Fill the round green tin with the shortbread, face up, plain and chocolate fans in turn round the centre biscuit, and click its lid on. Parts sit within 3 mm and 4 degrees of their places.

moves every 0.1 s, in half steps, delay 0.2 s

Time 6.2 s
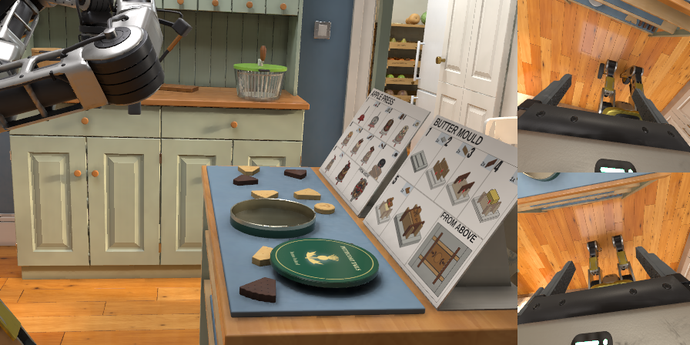C516 R446548508500600500520500402110e456523443 L415556565500600500521500402110e364499616

hold
B500500504
B500500515
B500500530
L498500501 B500500544
R499500503 B500500556
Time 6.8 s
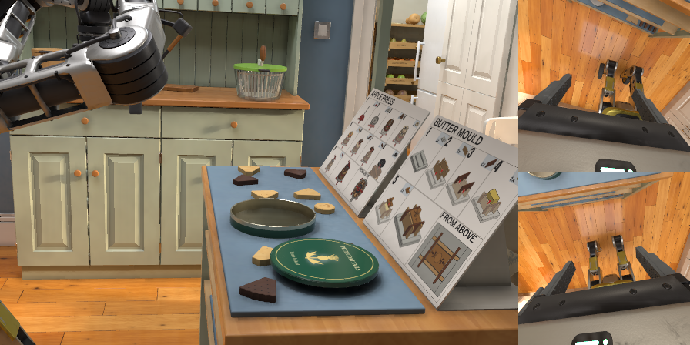C516 R446548511500600500523500403110e457523445 L413556567500600500523500403110e362499616

L498500501 B500500565
B500500572
B500500575
B500500574
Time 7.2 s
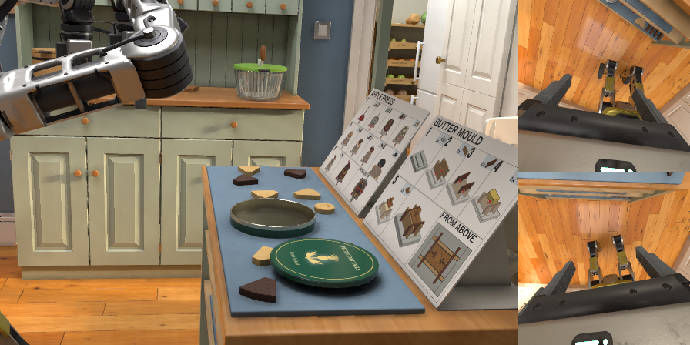C516 R443548525500600500539500408110e464523461 L401556575500600500540500408110e344500614

B500500569
B500500562
B500500552
B500500540
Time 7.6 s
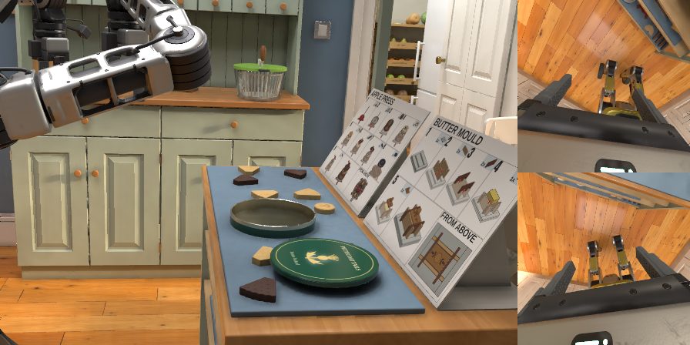C516 R434548544500600500560500420110e471523489 L382556582500600500560500420110e314500606

B500500525
B501500511
R501500497 L503500501 B507500502
L503500501 B519500499
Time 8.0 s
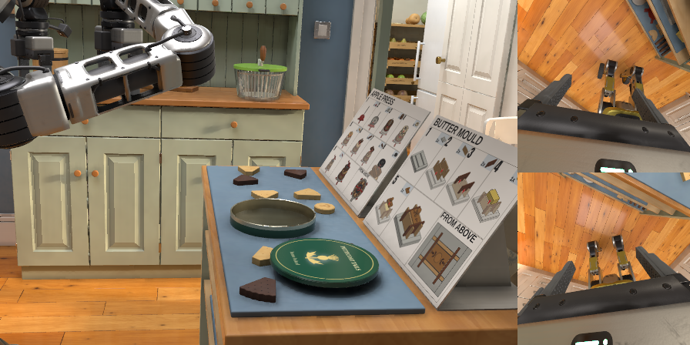C516 R430548550500600500566500425110e471523498 L375556584500600500566500425110e306500602

B534500499
R505502504 B547500500
B556500500
B561500500
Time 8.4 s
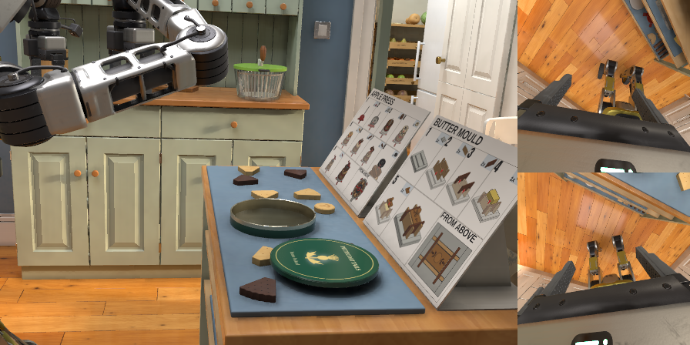C516 R440548557500600500566500425110e481523506 L385556592500600500566500425110e315499610

B563500500
B562500500
B557500500
B548500500
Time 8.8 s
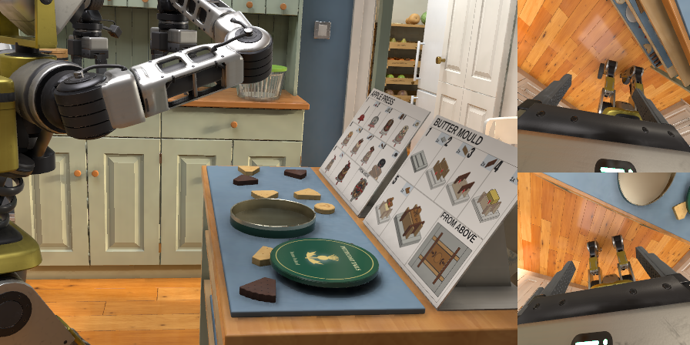C516 R460548575500600500566500425110e501523523 L405556610500600500566500425110e335499628

B537500500
B525500500
hold
B502500494
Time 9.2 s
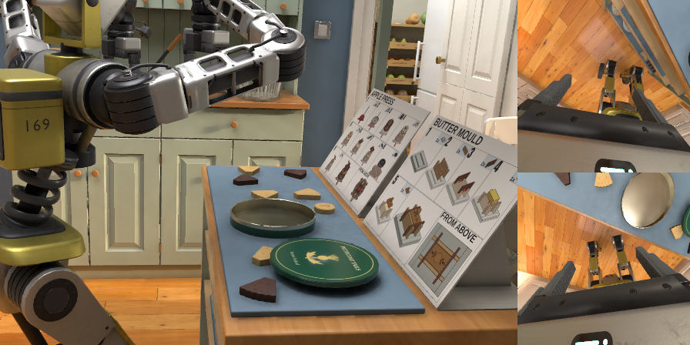C516 R473548586500600500566500425110e513523535 L418556621500600500566500425110e348499639

B499500483
B501500470
B502500457
R502500499 L502500499 B502500446
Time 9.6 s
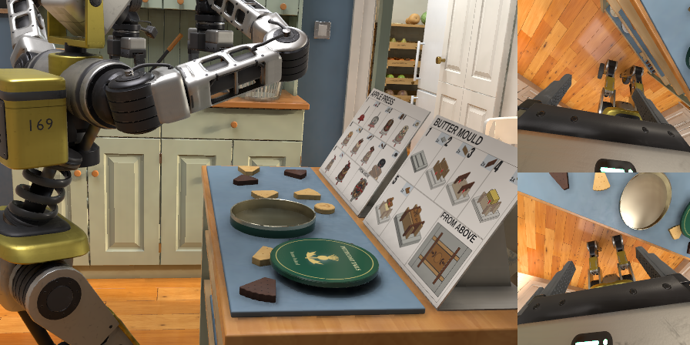C516 R474548584500600500564500423110e514523533 L420556620500600500564500423110e351499640

B502500437
L502500499 B502500430
B503500425
L502500499 B503500423
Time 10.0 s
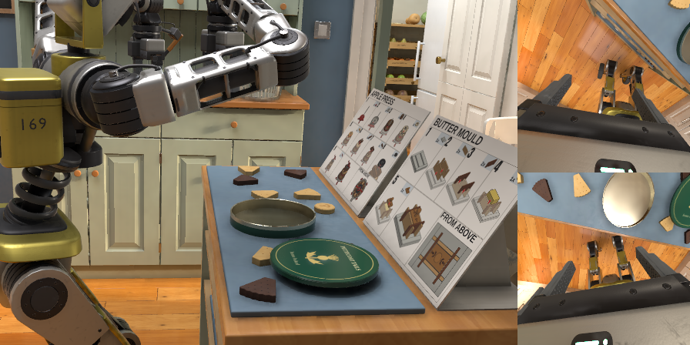C516 R483548570500600500548500412110e511523511 L437556616500600500548500412110e374499649

B503500423
B502500425
B502500430
B502500438
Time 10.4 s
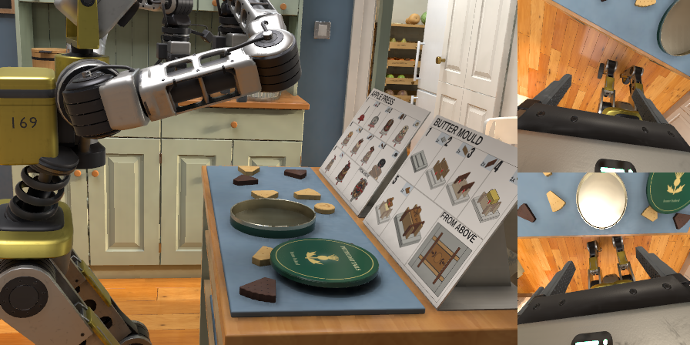C516 R490548552500600500527500404110e504523488 L455556607500600500527500404110e401499654

B502500447
B501500458
L498500501 B501500470
B500500483
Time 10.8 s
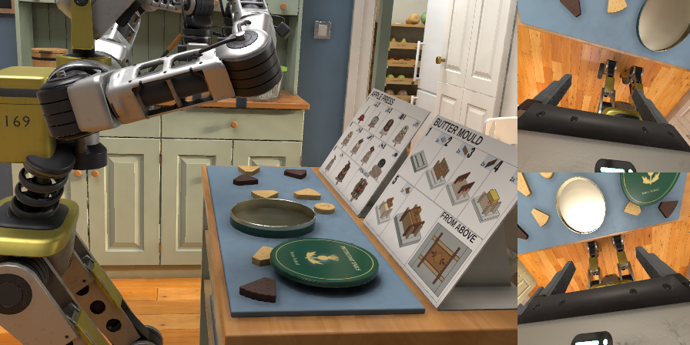C516 R491548538500600500511500401110e495523473 L467556598500600500511500401110e420499653

L499500503
R499500503
hold
hold
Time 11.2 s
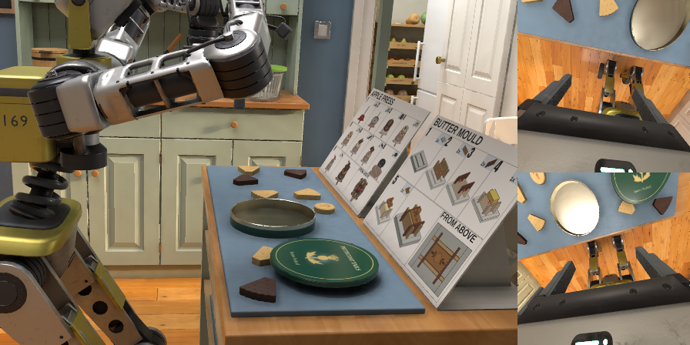C516 R491548536500600500508500400110e493523470 L468556597500600500508500400110e424499653

hold
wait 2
L502498503500498500500
L505496508499496498500
L510494513495492496500e486510508
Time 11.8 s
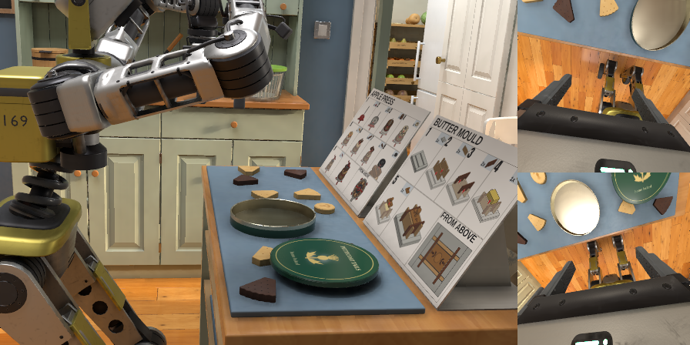C516 R491548536500600500508500400110e493523470 L468556597500600500508500400110e423499653

L514492519492490495500e480512513
L517490527491486494500e476516515
L518490533491484494500e474522519
L522490538489482493500e472528520
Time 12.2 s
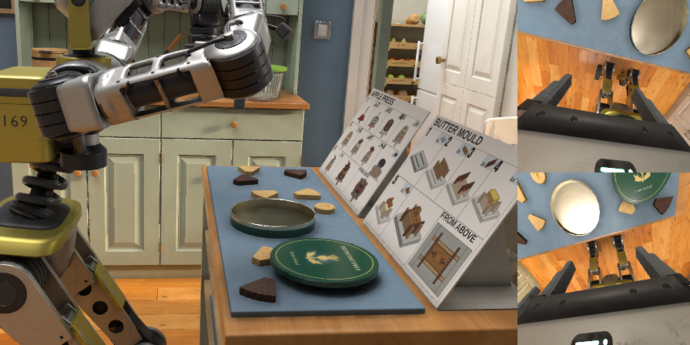C516 R491548536500600500508500400110e493523470 L471555600503600496514496401110e420502656

L524490542486480492500e469534522
L524492549485478491500e467542523
L523496552483478492500e468548525
L525500555479478492500e473554524
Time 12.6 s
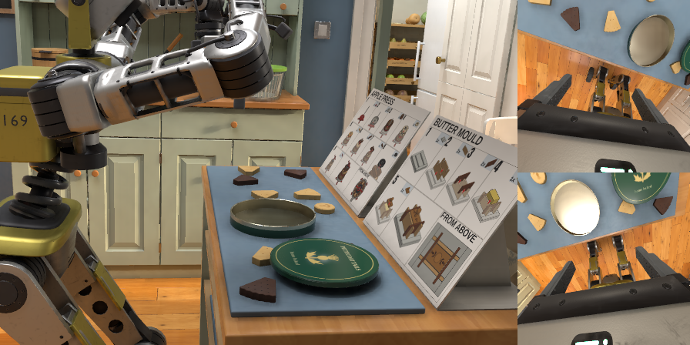C516 R491548536500600500508500400110e493523470 L475553608510599488527485405110e413510660

L525506555477478493500e477560524
L527512554478480495500e486566523
L528520549478482495500e494570520
L529530543477484498500e502572518
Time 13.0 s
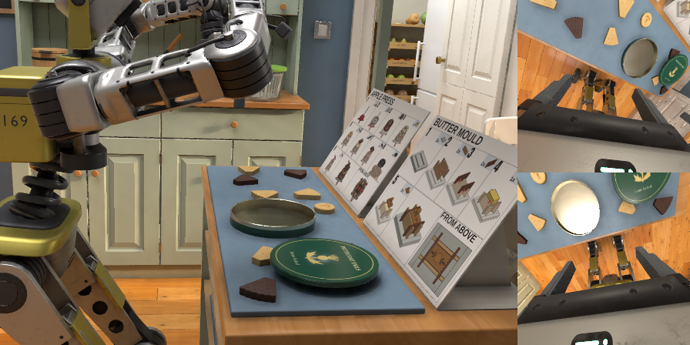C516 R491548536500600500508500400110e493523470 L480553620518595474541469414110e408523665

L533538534477488500500e514574515
L536544524477492500500e525572513
L541550512478496502500e535572507
L547552499482500504500e547570504
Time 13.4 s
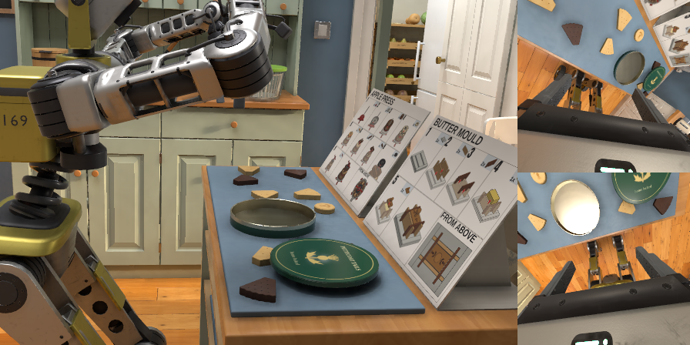C516 R491548536500600500508500400110e493523470 L487560628522589460549454426110e411539669

L550556485485504507500e560562498
L553552472490508506500e566550492
L553550460493510507500e574540487
L553548453497514507500e580532481
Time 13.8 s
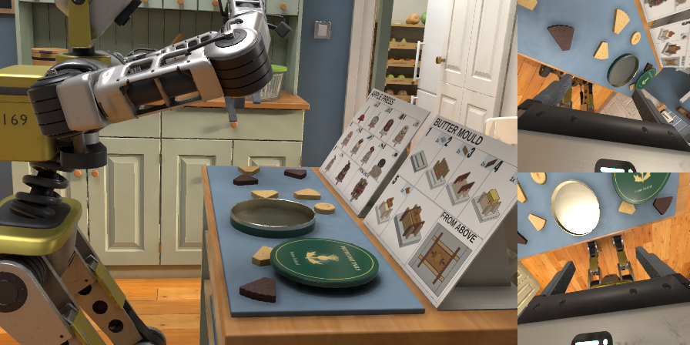C516 R491548536500600500508500400110e493523470 L496570628520584449550447432110e419549669

L554544447501516506500e582518477
L551538442509518506500e580506473
L548532444513518506500e580498469
L544526446517518504500e576488467
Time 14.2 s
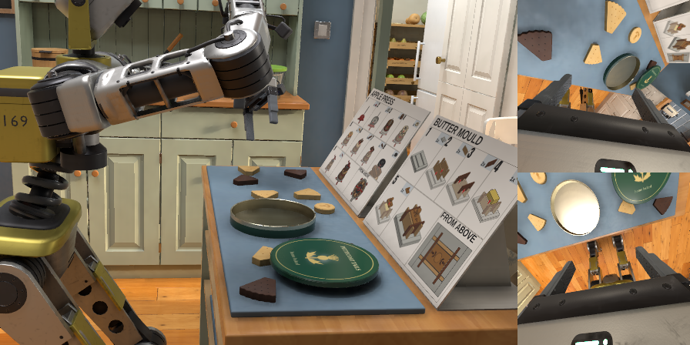C516 R491548536500600500508500400110e493523471 L509581617508583446545448427110e440557663

L541520453520518502500e570478465
L538514459524516501500e565470464
L535510466526514500500e558466464
L534506472527514497500e553458464
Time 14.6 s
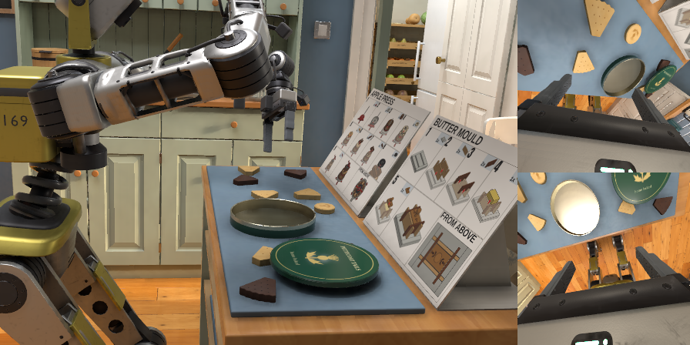C516 R491548536500600500508500400110e493523470 L518586606499590457535460416110e456552656

L532502480528512496500e546456464
L530496488528510496500e537462465
L526492493526508496500e530462469
L522494498524506497500e524462471
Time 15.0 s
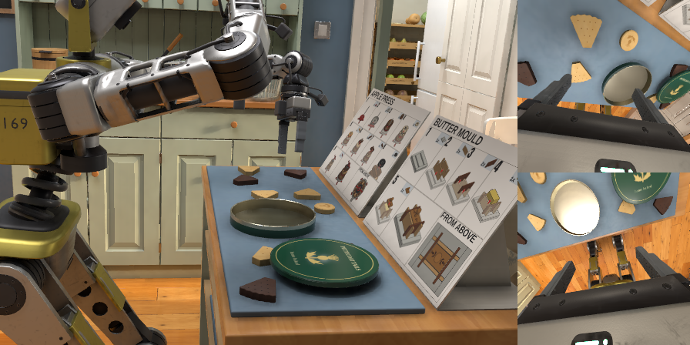C516 R491548536500600500508500400110e493523471 L525587601497597476527478406110e466544648

L522490501521506496500e521464473
L518490503518504496500e515474479
L514488503514502496500e511474484
L509494504511502498500
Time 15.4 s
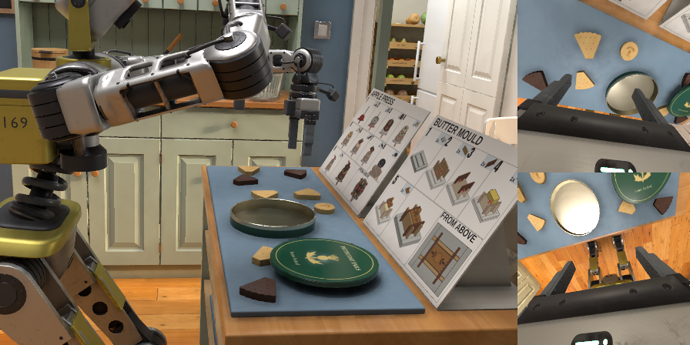C516 R491548536500600500508500400110e493524471 L529586600498600491522492403110e470538643

L507494503508502497500
L503498501
hold
hold
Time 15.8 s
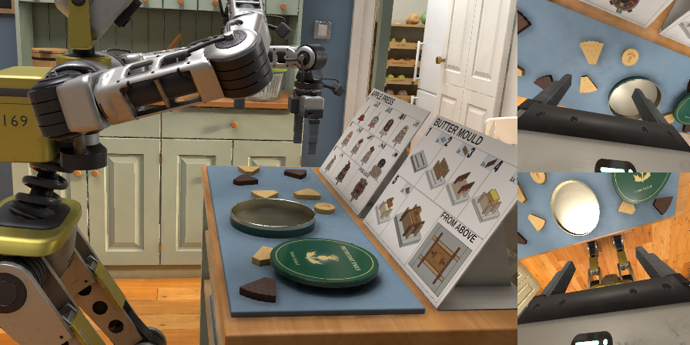C516 R491548536500600500508500400110e493523470 L532584601500600500520500402110e472534640

R504512491500496500460e497498483 L500500500500500500460
R510526478500492500460e490494466 L500500500500500500460
R515544460500486500460e483494442 L500500500500500500468
R521558447500482500483e474492429
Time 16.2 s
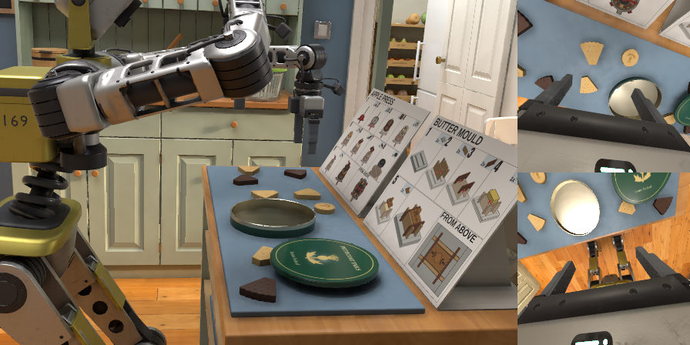C516 R492549536500600500509500400108e493523469 L532584601500600500520500402093e472534640

R526570436500478500500e469498420
R528576431500476500500e473522423 L501502497
R528580428500476500500 L507510493
R529580430500474500500 L513520487
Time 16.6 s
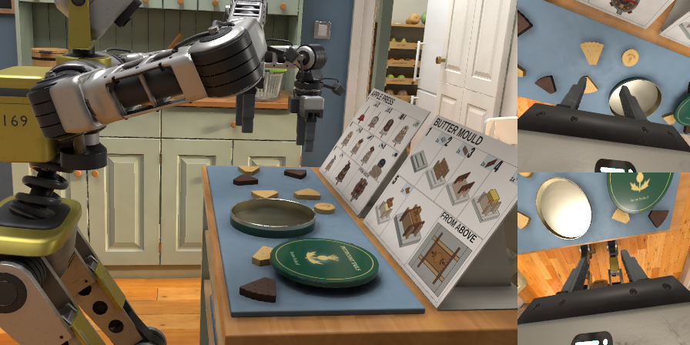C516 R496561525500600500521500402060e488522455 L532584601500600500520500402061e472534641

R530580427500474500500 L521534477
R528580428500476500500 L528548466
R528582428500476500500 L536560459
R529580430500474500500 L539566457
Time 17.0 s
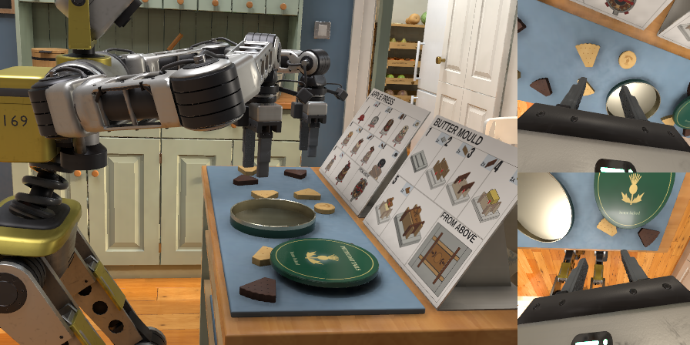C516 R502578510500600500539500408060e483533441 L534588598500600500520500402061e474536638

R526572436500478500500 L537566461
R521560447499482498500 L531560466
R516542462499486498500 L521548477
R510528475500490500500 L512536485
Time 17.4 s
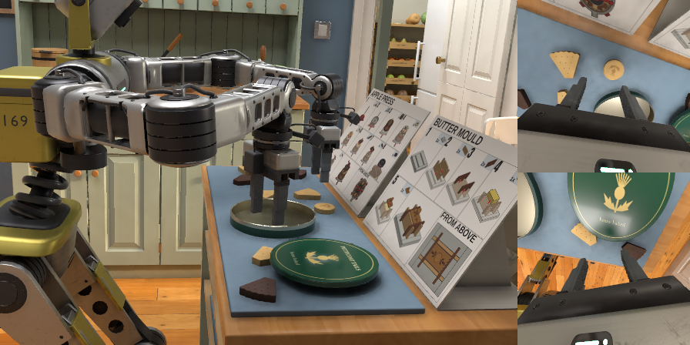C516 R508595495500600501555501416060e475542431 L542601590500600501520501402061e481542627

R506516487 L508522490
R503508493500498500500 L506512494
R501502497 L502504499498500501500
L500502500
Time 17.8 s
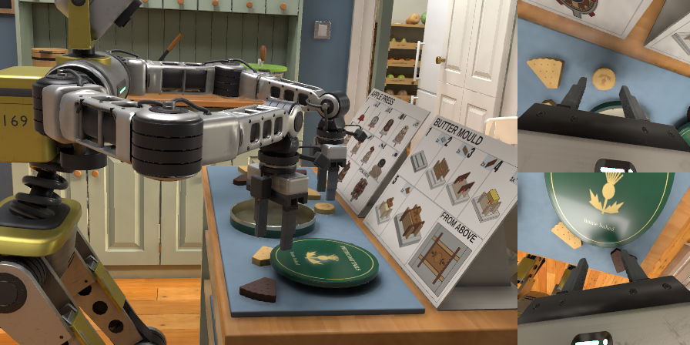C516 R510602489500600500561501421060e472545428 L546609586500600500520500402061e484547621

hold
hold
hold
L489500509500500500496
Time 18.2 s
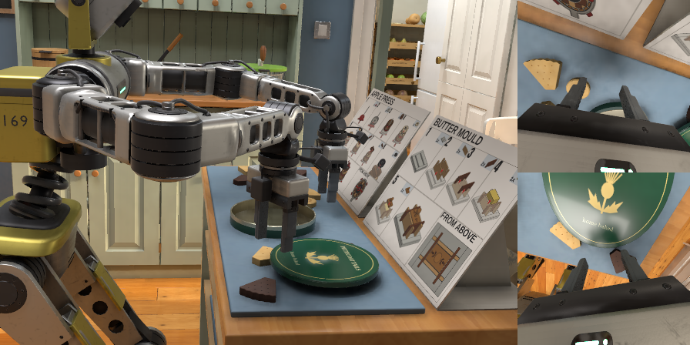C516 R510602489500600500561500421060e472545428 L546610586500600500520500402061e484547621

L479500520
L468500532
L461500536
L465498534
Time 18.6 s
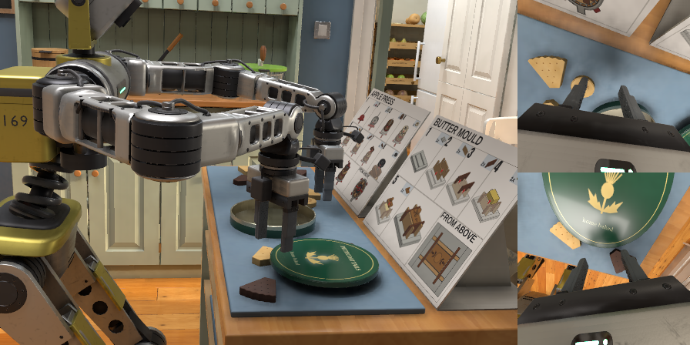C516 R510602489500600500561500421060e472545428 L542610589500600500520500402057e481547627

L474498526500500500500
L483502515
L491508508
L497520502
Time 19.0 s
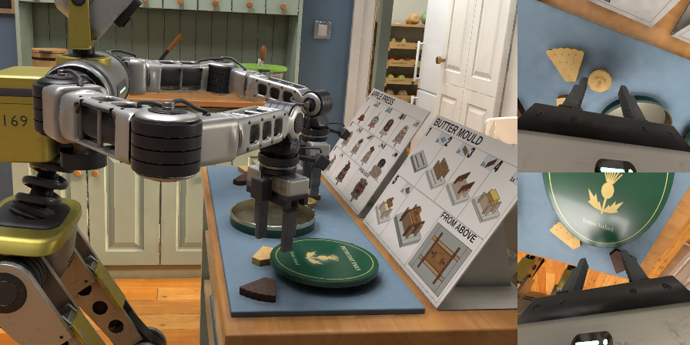C516 R510602489500600500561500421060e472545428 L536610595500600500520500402057e477546635

L498528501
L500530500
L500524500
L500516500
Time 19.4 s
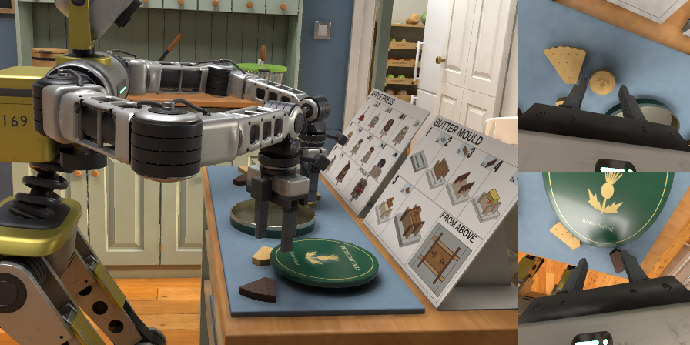C516 R510602489500600500561500421060e472545428 L535615595500600500520500402057e477549635

L500508500
hold
hold
L500500500500500500488
